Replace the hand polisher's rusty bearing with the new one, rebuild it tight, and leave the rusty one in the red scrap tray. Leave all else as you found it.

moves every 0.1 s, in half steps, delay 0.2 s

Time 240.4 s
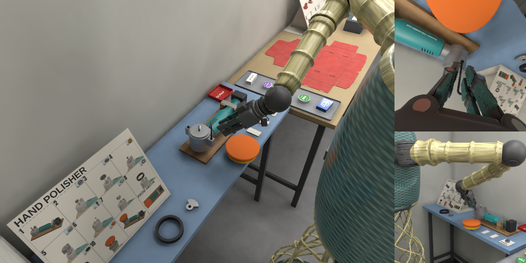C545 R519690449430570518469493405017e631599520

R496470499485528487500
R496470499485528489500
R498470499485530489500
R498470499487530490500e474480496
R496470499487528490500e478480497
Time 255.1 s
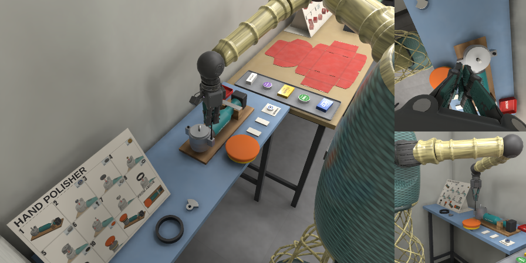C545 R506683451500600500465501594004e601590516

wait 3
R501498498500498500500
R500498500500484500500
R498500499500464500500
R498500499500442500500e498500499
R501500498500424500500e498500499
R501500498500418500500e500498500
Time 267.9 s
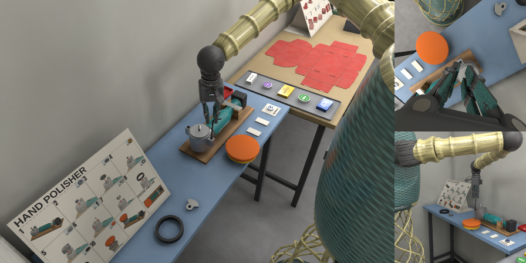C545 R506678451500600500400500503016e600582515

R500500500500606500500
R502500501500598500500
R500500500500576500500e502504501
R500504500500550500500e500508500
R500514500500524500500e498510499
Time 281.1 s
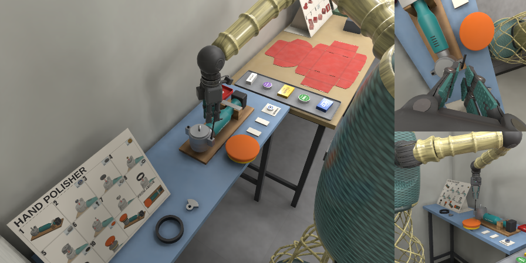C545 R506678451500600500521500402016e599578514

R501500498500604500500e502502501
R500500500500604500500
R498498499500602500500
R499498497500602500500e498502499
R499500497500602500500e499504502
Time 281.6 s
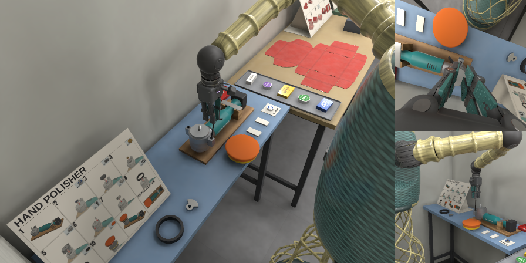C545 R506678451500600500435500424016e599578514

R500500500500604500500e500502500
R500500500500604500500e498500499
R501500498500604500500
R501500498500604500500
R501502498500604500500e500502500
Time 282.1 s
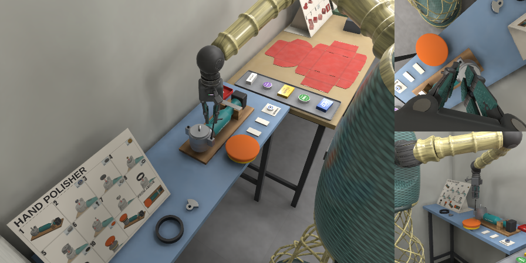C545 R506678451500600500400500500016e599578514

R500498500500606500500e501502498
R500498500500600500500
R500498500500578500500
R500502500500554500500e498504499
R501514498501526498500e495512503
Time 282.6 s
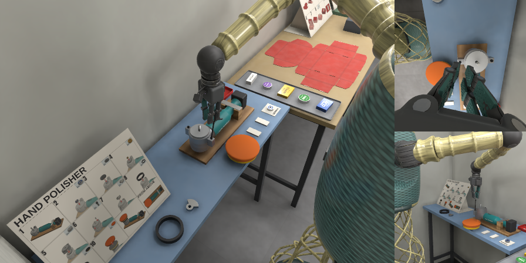C545 R506678451500600500450500586016e599577514

R501522498500508500500
R500520500
R500514500
R500506500
hold
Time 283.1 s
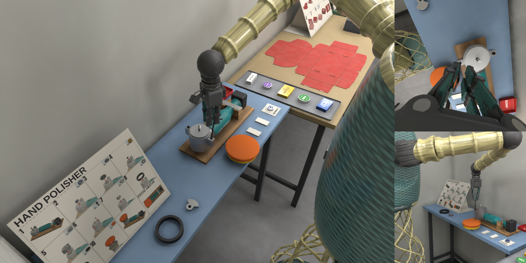C545 R506682451500600500466500594016e598579514

R500500500500500500484
hold
hold
hold
hold
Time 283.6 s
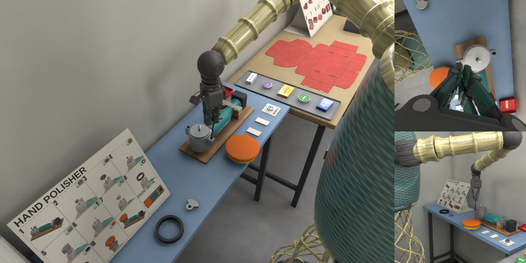C545 R506682451500600499466500594004e598580514

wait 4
R501500498500486500500
R501500498500470500500
R501500498500448500500
R501498498501430498500
R500498500501420498500e498502499
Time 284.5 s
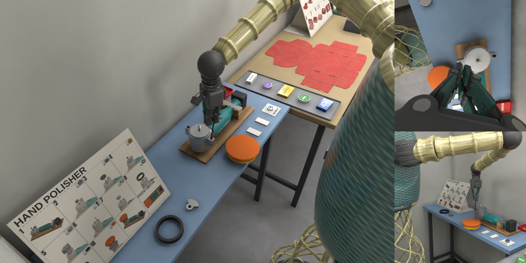C545 R506682451500600500456500590004e598579514

R498498499500416500500
R500498500500416500500
R500500500500416500500
R500500500500416500500e500502500
R500500500500416500500e500504500
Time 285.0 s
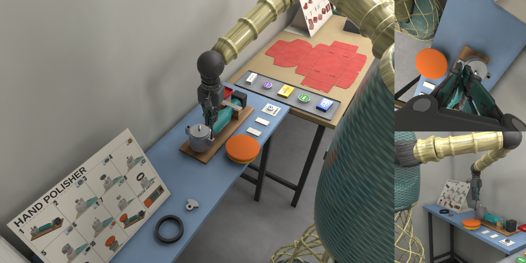C545 R506682451500600500407500537004e598579514

R501500498500416500500e498500499
R501500498500418500500e496498499
R501500498500418500500e498500499
R501500498501416498500e498500499
R501500498501416498500e498500499
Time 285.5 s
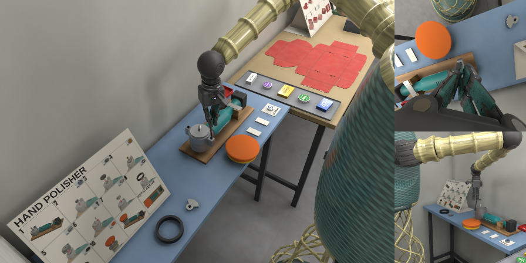C545 R506682451500600500408500461004e598579514

R500500500500416500500
R500500500498416499500
R500500500500416500500
R501500498501416498500e498502499
R501500498501418498500
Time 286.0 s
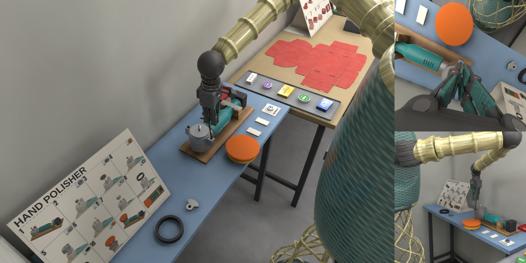C545 R506682451500600500463499407004e598579514

R500500500501430498500
R500500500500446500500
R501500498500468500500
hold
R500500500501498498500
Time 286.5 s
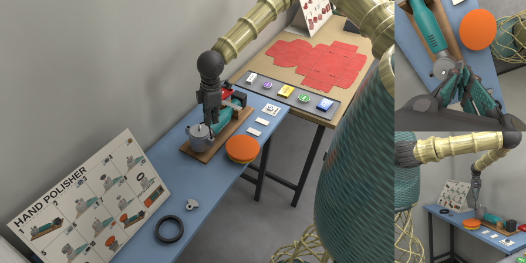C545 R506682451500600500529500404004e598578514

hold
R500500500500500500514
R501500498500500500510
hold
hold
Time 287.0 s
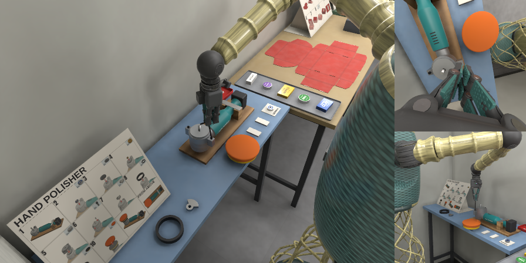C545 R506682451500600499534499406009e598578514

R498500499
hold
hold
R500494500
R501484498
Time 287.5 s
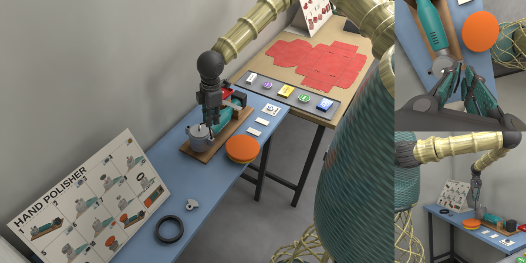C545 R506682451500600499534499406016e597578514

R499478497
R498476499
R498482499
hold
hold
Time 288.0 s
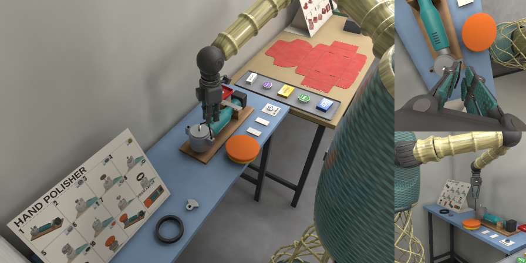C545 R505678451500600500534500406016e598576514

R500500500500522500500
R500500500500546500500e499504502
R501500498500574500500e499504502
R503500499500594500500
R502500501501602498500
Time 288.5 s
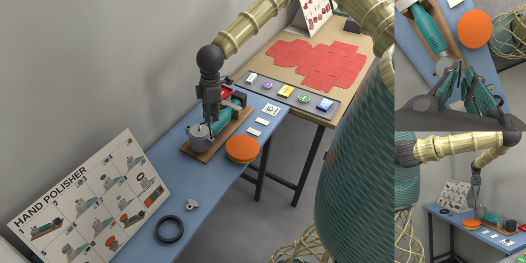C545 R505677451500600499512499401016e598576514

R500498500501604498500e498500499
R499500497502604501500e500504500
R498502499502606501500
R500500500500606500500
R501498498500604500500
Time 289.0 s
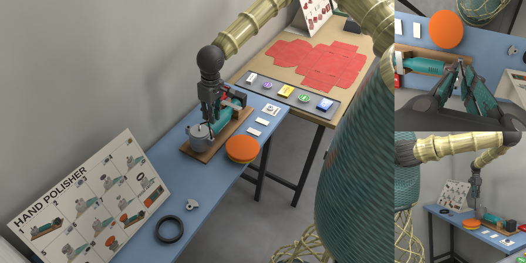C545 R506678451500600500425500433016e598576514

R501500498500604500500e500502500
R499500497500604500500e500504500
R500500500500604500500
R500498500500606500500
R500498500500606500500e500500500
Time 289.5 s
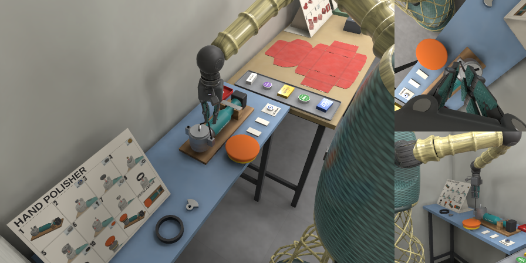C545 R506678451500600500403500525016e598575513

R498498499500600500500e499502502
R500500500500582500500
R500502500500560500500
R501514498500532500500
R501522498
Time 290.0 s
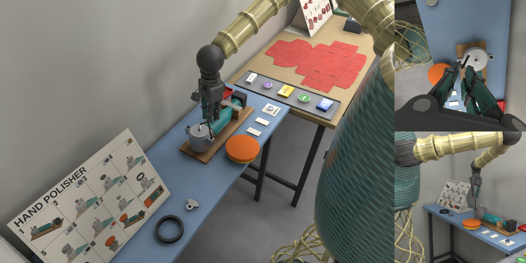C545 R506678451500600500457500590016e598574513

R501524498500502500500
R500516500
R500508500
hold
hold
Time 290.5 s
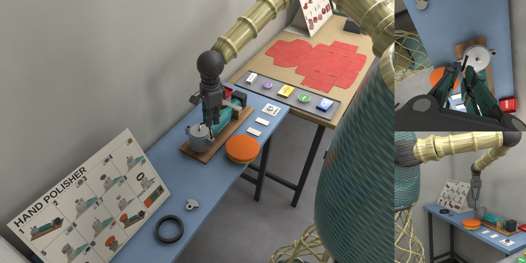C545 R506682451500600500466500594016e597576513

R501500498500500500484
hold
hold
R500498500
hold
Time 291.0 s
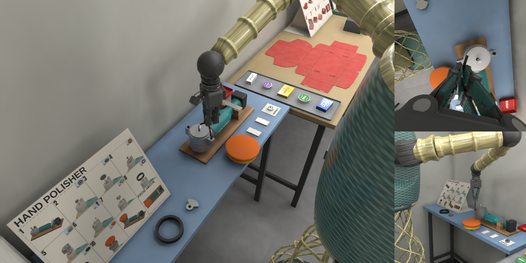C545 R506683451500600500466500594004e597576513

hold
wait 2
R498500499502490501500
R498500499502474501500
R500498500500452500500e502504501
R500498500500432500500e504506501
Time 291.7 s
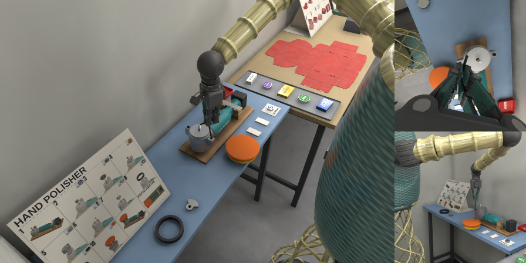C545 R506683451500600500461500592004e596576513

R500498500500420500500
R501500498500418500500
R499500497500418500500
R499500497500416500500
R500498500500416500500e502504501
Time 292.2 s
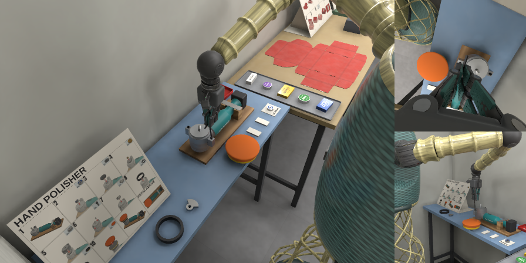C545 R506682451500600500412500548004e597577513

R500498500500416500500e503506503
R500498500500416500500e502502501
R501500498500416500500e500498500
R501502498500416500500
R500498500500416500500
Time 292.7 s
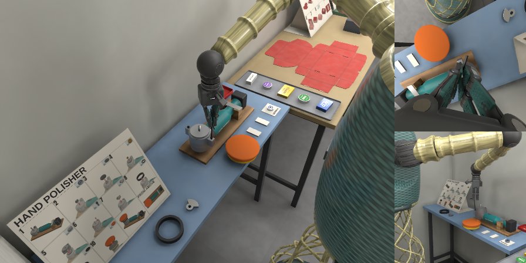C545 R506682451500600500404500471004e597577513

R500500500500418500500
R500500500500418500500e500504500
R501500498500416500500e500504500
R501500498500416500500e500502500
R500498500500416500500e498500499
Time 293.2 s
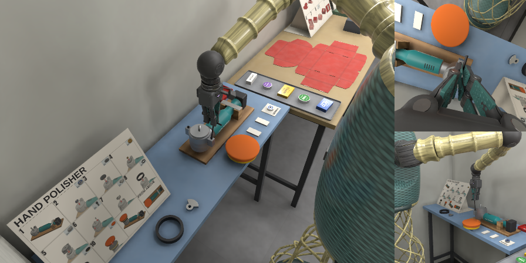C545 R506682451500600500452500412004e597577513

R500498500501416498500e498500499
R500500500501426498500
R503502499500442500500
R502500501500464500514
R500500500502484501510
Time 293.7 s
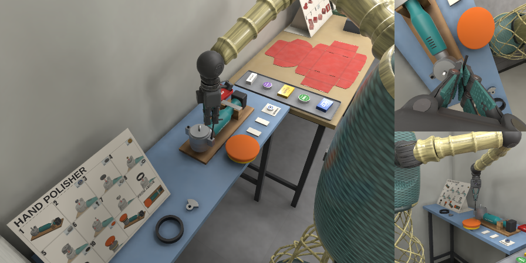C545 R506682451500600499524499403004e597577513

hold
R499498497501500498500
hold
hold
R500496500
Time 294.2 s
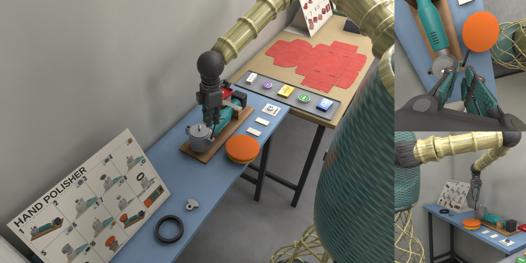C545 R506682451500600500535500406016e597577513

R500486500
R500480500
R501478498
R501482498
hold
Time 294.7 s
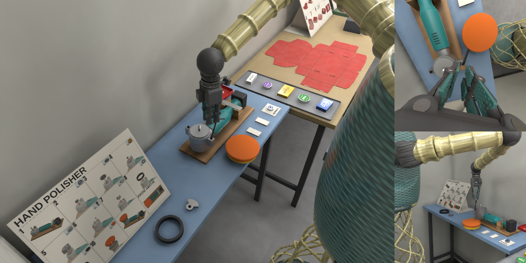C545 R506679451500600500535500406016e597575513

hold
hold
R500500500500522500500
R501500498500548500500
R501498498500574500500e501502503
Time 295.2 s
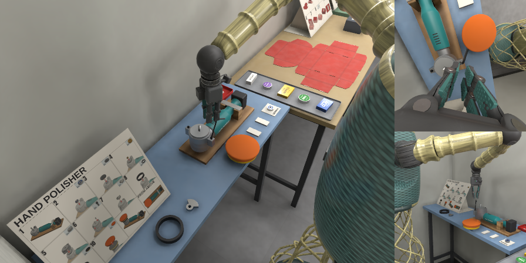C545 R506678451500600500535500406016e598574513

R499498497500594500500e501502503
R498500499500602500500
R501502498500604500500
R500498500500606500500e500498500
R500498500500606500500
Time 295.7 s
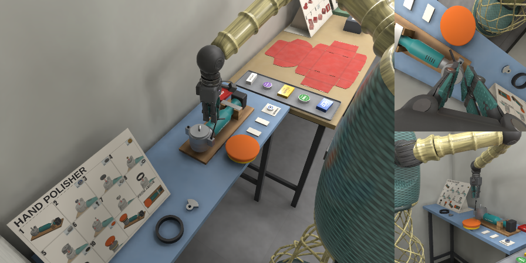C545 R506678451500600500456500410016e598574513

R500500500500604500500
R500502500501604498500e499500497
R498500499501604498500e498502499
R499498497500604500500
R498498499502604501500
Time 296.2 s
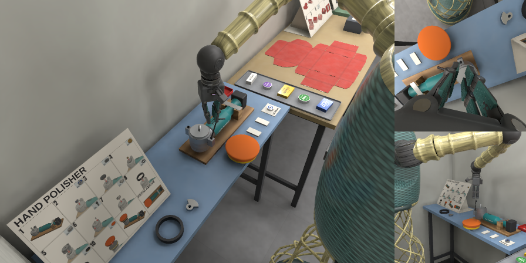C545 R506678451500600500403500477016e598573513

R501502498500606500500
R500498500500606500500e502500501
R500498500500602500500e502502501
R500500500500582500500
R501502498500560500500
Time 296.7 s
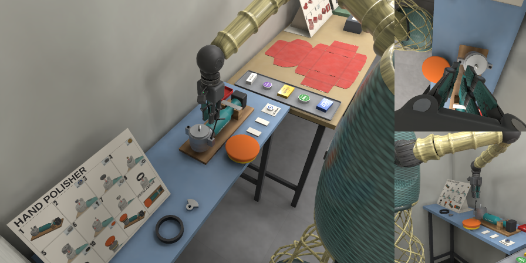C545 R506678451500600500434500575016e597572513

R499510497500532500500
R499520497
R500522500
R499518502
hold
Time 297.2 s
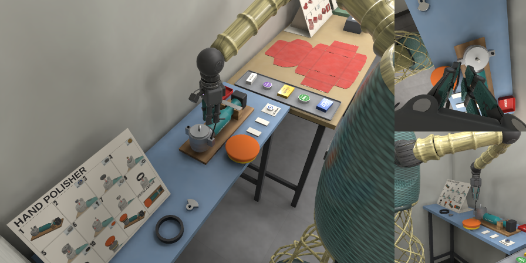C545 R506681451500600499465501594016e596572512

hold
R501498498500500500484
hold
R500500500
hold
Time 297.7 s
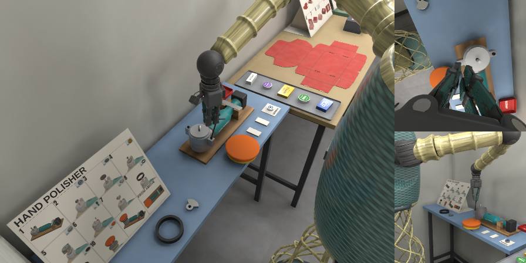C545 R506682451500600499465501594004e596573512

hold
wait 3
R500500500502498501500
R501500498502484501500
R501500498500464500500
R501500498500442500500e500506500
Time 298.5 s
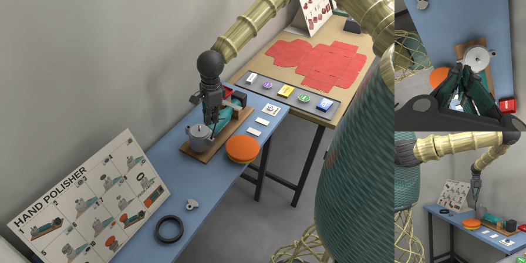C545 R506682451500600500465500594004e596573512

R499498497500426500500e502506501
R501498498500418500500e500504500
R500500500500416500500e500502500
R500500500500416500500e500502500
R500500500500416500500e500502500
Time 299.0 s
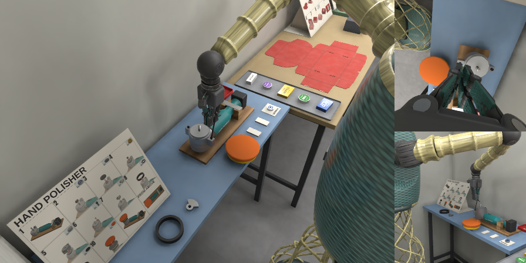C545 R506682451500600500420500561004e596574513

R500500500500416500500
R500500500500416500500
R501500498501416498500
R501500498501418498500e498504499
R500500500500418500500e501506503
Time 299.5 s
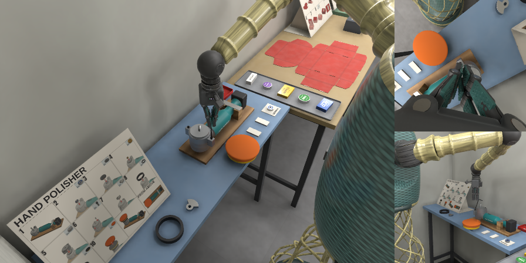C545 R506682451500600499401500486004e596574513

R500500500500416500500e501504503
R500500500500416500500
R501500498500416500500
R501498498500416500500
R501500498500416500500
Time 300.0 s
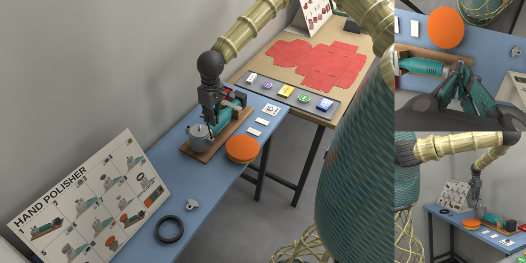C545 R506682451500600500439500420004e596575513

R501500498500418500500e502506501
R498500499500420500500
R498500499500434500500
R500498500500452500514
R501498498500474500510
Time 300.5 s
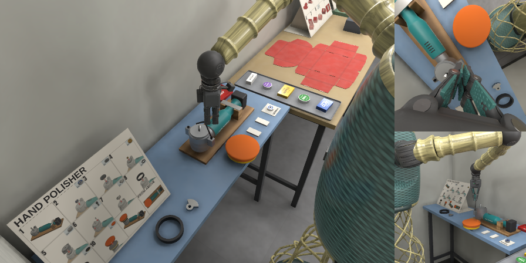C545 R506682451500600500513500401004e596575513

hold
hold
hold
R500500500
R500498500
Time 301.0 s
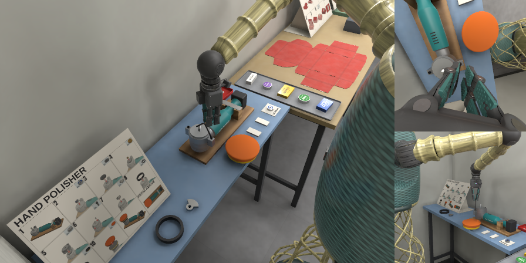C545 R506682451500600500535500406016e596574513

R500490500
R500482500
R500480500
R500480500
hold
R501496498
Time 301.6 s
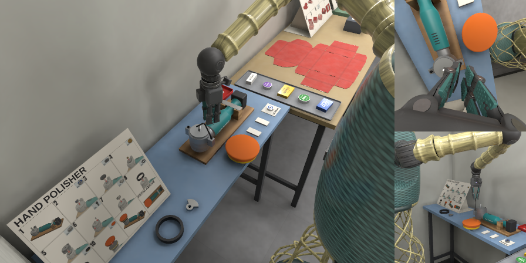C545 R506680451500600500534500406016e597573513

hold
hold
R485504495504500489500
R469508490507502477500
R460510487509502471500
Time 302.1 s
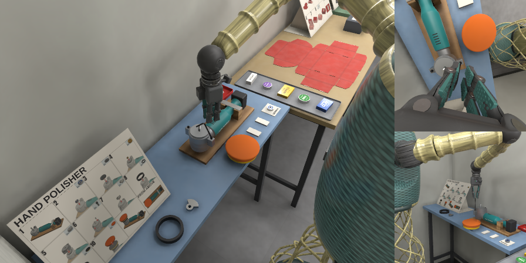C545 R506678451501600500534500406016e598572513

R460508487509502471500
R464506489508502473500
R468506490508502475500
R477512493506502481500
R487516494504500489500
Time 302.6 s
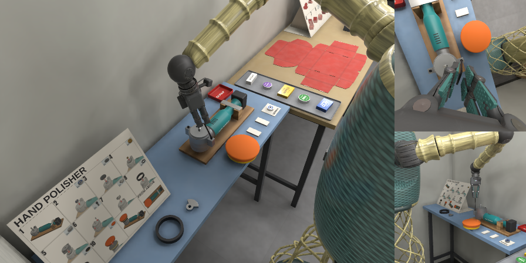C545 R496680449526596507532498405016e574571503

R501520498
R506518502
R506512502
hold
hold
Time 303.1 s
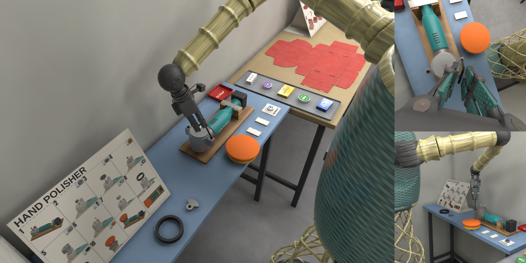C545 R494684448533594509532498405016e565573499

R501498498500500500484
hold
R500500500
hold
hold
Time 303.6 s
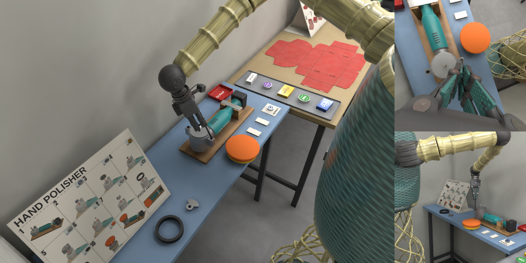C545 R494685448533594509532498405004e565573499

hold
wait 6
R502498501501500504500
R506496502500500508500
R510496503496500513500
R513496504495500517500
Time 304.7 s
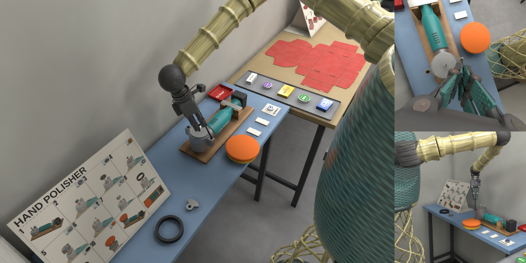C545 R495684448532594509532498405004e565573499

R515496505495500517500
R515496505495500517500
R515496505495500517500
R515498505495498517500
R515498505497498518500e552510522
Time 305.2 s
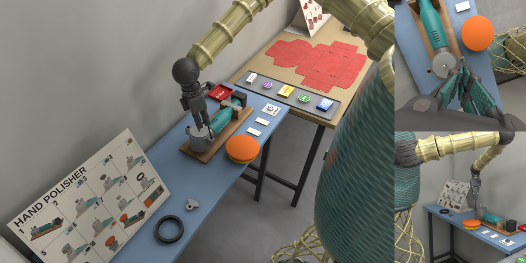C545 R498683449518598505532498405004e577572505

R516498503497500516500
R512498502496500513500
R508500500497500510500
R504498499
R500494500
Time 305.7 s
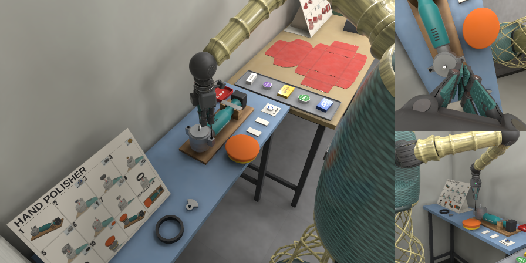C545 R502682450502600500533500406004e591574511

R498488499
R500482500
R501480498
R501482498
R500486500
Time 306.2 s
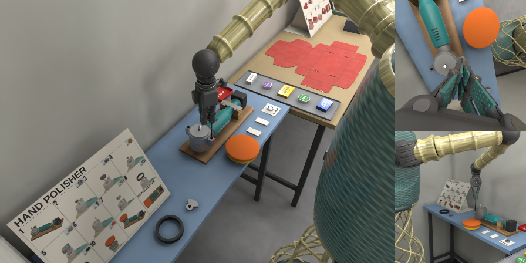C545 R502680450501600500533500406004e593573511

R500492500
R500496500
hold
hold
hold
